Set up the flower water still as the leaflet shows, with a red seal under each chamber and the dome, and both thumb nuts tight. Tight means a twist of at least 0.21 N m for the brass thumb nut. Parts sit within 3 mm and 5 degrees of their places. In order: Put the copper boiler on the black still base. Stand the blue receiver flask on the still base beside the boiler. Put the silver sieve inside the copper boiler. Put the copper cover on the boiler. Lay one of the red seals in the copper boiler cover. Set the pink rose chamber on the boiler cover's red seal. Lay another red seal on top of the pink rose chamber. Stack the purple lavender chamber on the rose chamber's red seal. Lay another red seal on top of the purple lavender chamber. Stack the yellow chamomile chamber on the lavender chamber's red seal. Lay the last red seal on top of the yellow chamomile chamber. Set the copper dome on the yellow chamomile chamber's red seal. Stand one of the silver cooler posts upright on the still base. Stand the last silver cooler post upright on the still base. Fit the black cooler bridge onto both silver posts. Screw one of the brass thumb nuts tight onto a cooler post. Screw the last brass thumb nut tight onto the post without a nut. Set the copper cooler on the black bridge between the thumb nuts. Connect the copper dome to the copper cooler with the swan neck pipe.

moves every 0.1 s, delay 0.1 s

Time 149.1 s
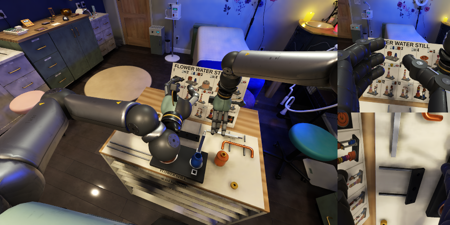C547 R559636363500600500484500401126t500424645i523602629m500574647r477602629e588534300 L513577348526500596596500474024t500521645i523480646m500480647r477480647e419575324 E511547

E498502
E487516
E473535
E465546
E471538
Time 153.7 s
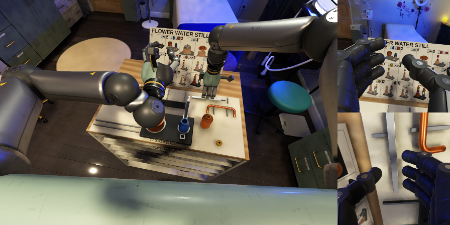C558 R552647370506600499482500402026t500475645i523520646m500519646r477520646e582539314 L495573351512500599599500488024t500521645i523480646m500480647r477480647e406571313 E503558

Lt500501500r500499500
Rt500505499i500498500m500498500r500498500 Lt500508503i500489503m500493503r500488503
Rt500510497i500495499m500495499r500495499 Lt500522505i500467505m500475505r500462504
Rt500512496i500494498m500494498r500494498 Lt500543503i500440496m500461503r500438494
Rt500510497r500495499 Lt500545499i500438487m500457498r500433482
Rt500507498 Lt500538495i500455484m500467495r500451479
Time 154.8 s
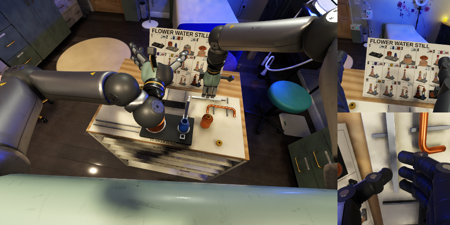C558 R552647370506600499482500402007t500489641i523515645m500514645r477514645e582539315 L495573351512500599599500488126t500575645i523401632m500427647r477398630e406571313 E503558

R501512498i500506502 L506503503497503493500
R502517498 L510506504495504489500
R502518498500500499500t500500501i500498500m500499500r500498500 L512508505493505486500
R502516498t500504500i500495500m500496500r500495500 L514510508490506481500
R501511499t500504500 L515513510488505477500
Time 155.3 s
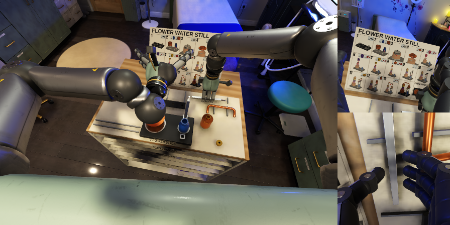C558 R553655370507600499482500402022t500479645i523519647m500519646r477519647e581544315 L501577354520507598595475482126t500575645i523397629m500426647r477399630e407567314 E503558

R500507499t500505500i500495500m500496500r500495500e499511502 L515515509485504476500
R500502499t500504500i500495500m500495500r500495500e500510501 L513515507484503477500
R501500498t500504500i500495500r500495500 L510516507483502477500
Rt500504500i500495500m500495500r500495500 L508515508482500477500
Rt500504500i500495500m500495500r500495500 L505515508482498478500
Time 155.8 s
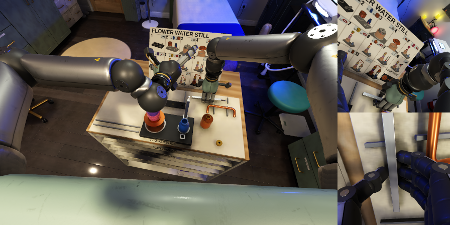C558 R553657370507600499482500402011t500484645i523513647m500514646r477512647e581547315 L507586359530522593576436490126t500575645i523397629m500426647r477399630e406560316 E503558

Rt500499500i500499500m500495500r500499500 L503516507481497479500
Rt500501499i500498499m500499500r500499499 L502513506481495479500
Rt500510496i500494498m500496498r500494498 L500513507481493480500e513555487
Rt500520491i500490496m500493496r500490496 L498512506482491481500e521544489
R500498499t500525487i500487494m500489494r500487494 L495512506482489482500e524534492
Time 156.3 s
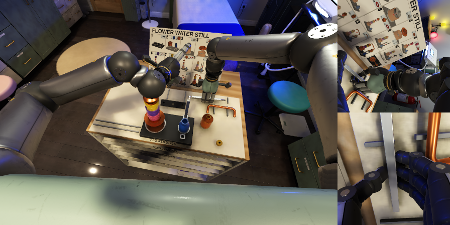C558 R553657370507600499482500402008t500485645i523510647m500511647r477511647e582547315 L509595364534541584544414524126t500575645i523397629m500426647r477399630e407582309 E503558

R500492499m500489495 L493512505481487482500e522516500
R500484498501502501500t500523488i500487494r500487494e506497498 L492510504482486483500e512491510
R502474491502509504500e525491492 L491508504482485484500e502472515
R505467482502516508500t500522489e540486485 L490507504482484484500e495461515
R506466475502521511500 L490506502483482485500e492456515
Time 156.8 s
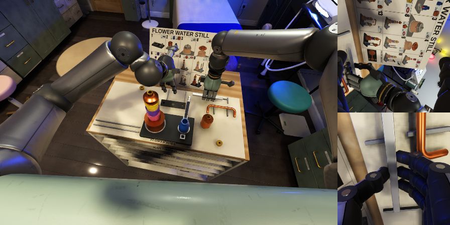C558 R554650367503600500473501404006t500487644i523510647m500511646r477510647e588545313 L504602367531558575505420560126t500575645i523397629m500426647r477399630e414586311 E503558

R506471471502525513500 L488506502483481486500e493459512
R505476470501526514500 L488504503484480486500e494463509
R503480470500526514500 L487503502484480486500e494466506
R501482471498525514500 L485502502485479486500e497469503
R500484473497524514500 L484500502486479487500e498471501
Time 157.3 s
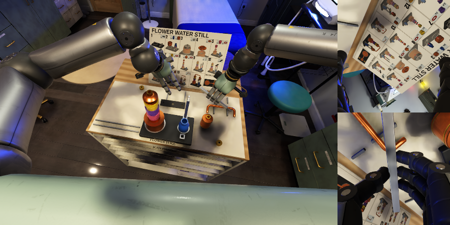C558 R555635352478597507430490429006t500487644i523510647m500511646r477510647e619542294 L496605369522573564457448574126t500575645i523397629m500426647r477399630e409561317 E503558

R500485474496525515500 L484499502486478488500e497469502
R500486475495524515500 L485500500487477489500
R500486476494523516500 L484498500487476489500
R498488478493523516500 L485496500488476489500e497455497
R496490479492523516500 L484495499489476490500e499448496
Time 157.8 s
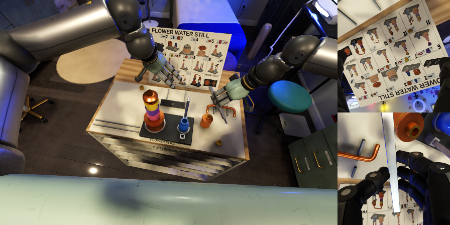C558 R555628340458590513414465464006t500487644i523510647m500511646r477510647e632546278 L489605370514583554422476558126t500575645i523397629m500426647r477399630e409551317 E503558

R495490479491522517500 L483493498489475490500e500460495
R495490480490521517500 L483494497489475490500e501467494
R493491481489520517500 L483492498490475491500e502468493
R492492482488519518500 L484492497491474492500e504470493
R492492482487519518500 L484491496491474492500e505470492
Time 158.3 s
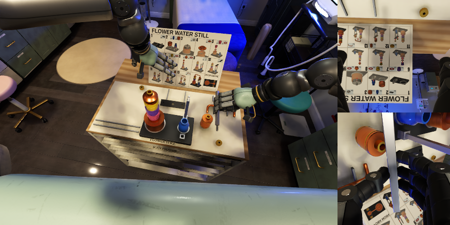C558 R551623329436575519426434512006t500487644i523510647m500511646r477510647e642552256 L479602369506591541401501513126t500575645i523397629m500426647r477399630e408525313 E503558

R491493482486518518500 L484490496492474492500e505470491
R488494483485517518500 L484489495492473493500e506471490
R486495484485516518500 L485488495492473493500e506476491
R486495485484515519500 L486488496493473493500e505480492
R485495486483514519500 L486488495493473494500e503487494
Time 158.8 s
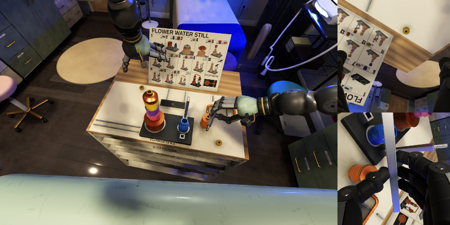C558 R546620322422558523457424548006t500487644i523510647m500511646r477510647e645554246 L472597367502595530406512467126t500575645i523397629m500426647r477399630e410513309 E503558

R484496486483513519500 L487487494493473494500e502490495
R483497487483512519500 L488486494493473494500e503489494
R483497488482511519500 L488484494494473495500e504486493
R482498489481509519500 L489484493494473495500e504487494
R480500490480508520500 L491484492494473495500e503491495
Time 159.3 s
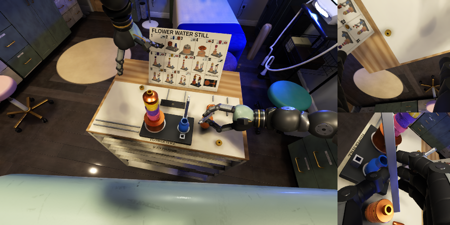C558 R536618315410534526501441581006t500487644i523510647m500511646r477510647e645557242 L466589364500599517441514420126t500575645i523397629m500426647r477399630e410504304 E503558

R477501490480507520500 L492486493494475496500e504490495
R476502491480507519500 L493487494495478497500e504491495
R475504491480505519500 L494489496497484498500e502495497
R474508491480504519500 L495493496498489498500e501499499
R476513493482502518500 L497494497498491498500e502498499
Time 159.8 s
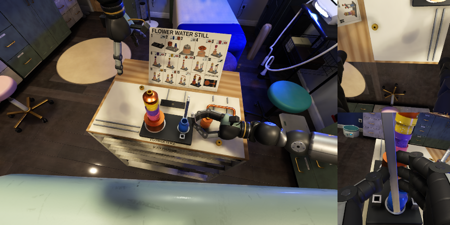C558 R525619311405513527524477594006t500487644i523510647m500511646r477510647e643563249 L463583362500600510473509404126t500575645i523397629m500426647r477399630e411500302 E503558

R481518495485501515500 L497495497498492499500e503496499
R489519496490501509500 L498496498
R496517498 L499498498500499500500
R499509498500500501500
R499502498500500500500
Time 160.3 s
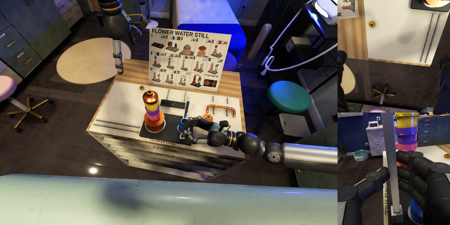C558 R518628309404500528528500596006t500487644i523510647m500511646r477510647e638575258 L462582361501600508482508402126t500575645i523397629m500426647r477399630e411499300 E503558

hold
hold
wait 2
R499499500
L498499499
hold
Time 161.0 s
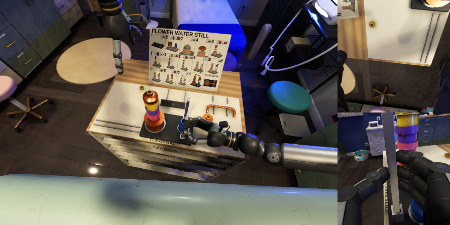C558 R518628309404501528528500596006t500487644i523510647m500511646r477510647e638576258 L462582361501600508481508402126t500575645i523397629m500426647r477399630e411499301 E503558

hold
hold
R498501499500500501500
R497503499
R497504499499500501500
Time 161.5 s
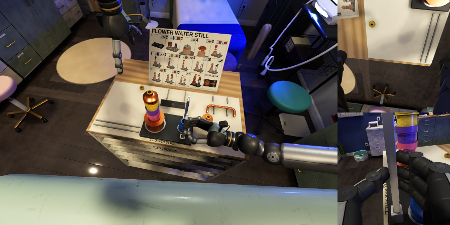C558 R518629309404500528528500596006t500487644i523510647m500511646r477510647e637577259 L462582361501600508481508402126t500575645i523397629m500426647r477399630e411499301 E503558

R498503499
R499502499
R499502499
R499503499
R499503499
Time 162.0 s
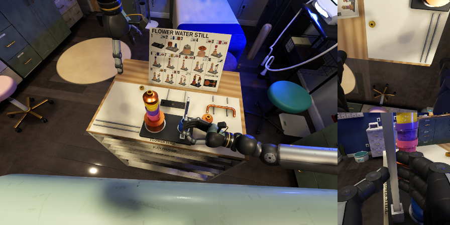C558 R517630310404499528528501596006t500487644i523510647m500511646r477511647e637578259 L462582361501600508481508402126t500575645i523397629m500426647r477399630e411499300 E503558

R500503499
R499503499
R499504499
R499504499t500521490i500486494m500488495r500486494
R499505499
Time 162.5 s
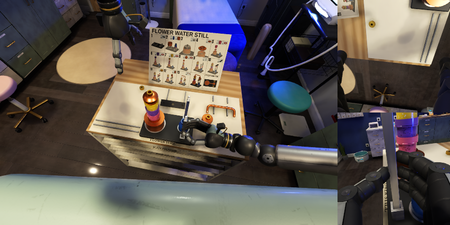C558 R517633310404499528528501596006t500487644i523510647m500511646r477511647e636580260 L462582361501600508481508402126t500575645i523397629m500426647r477399630e411499300 E503558

R499505499
R499505499
R499504499
R499504499
R499505500
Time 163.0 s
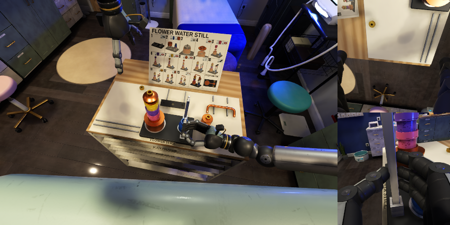C558 R517636310404499528528501596006t500487644i523510647m500510646r477510647e635581261 L462582361501600508481508402126t500575645i523397629m500426647r477399630e411499300 E503558

R499505499
R499499499
hold
hold
hold
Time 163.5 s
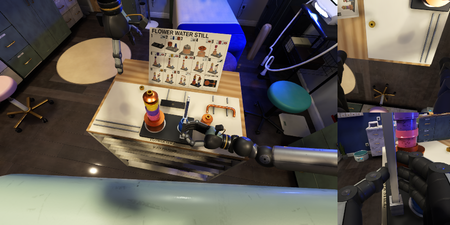C558 R517636310404499528528501596006t500487644i523510647m500510646r477510646e635582261 L462582361501600508481508402126t500575645i523397629m500426647r477399630e411499301 E503558

hold
hold
hold
R499501499
R499503499
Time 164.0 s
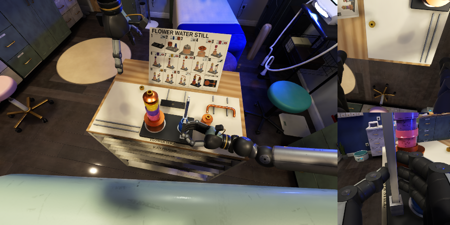C558 R517636310404499528528501596006t500487644i523510647m500510646r477510646e635582261 L462582361501600508481508402126t500575645i523397629m500426647r477399630e411499301 E503558

R499504499
R499505499
R499499499
hold
hold
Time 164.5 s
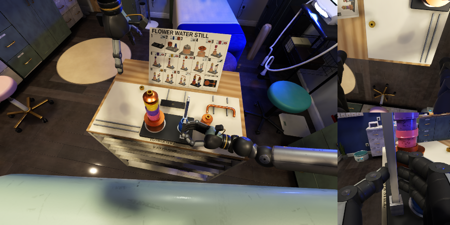C558 R517636310404500528528501596006t500487644i523510647m500510646r477510646e635582261 L462582361501600508481508402126t500575645i523397629m500426647r477399630e411499301 E503558

hold
hold
R499500499
R499497500
R499491500
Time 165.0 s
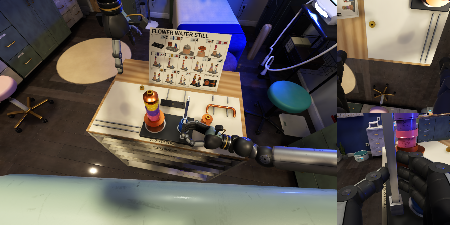C558 R517636310404500528528501596006t500487644i523510647m500510646r477510646e635582261 L462582361501600508481508402126t500575645i523397629m500426647r477399630e411499301 E503558

R499484499
R500482498
R499485498
R499492499
R499497499
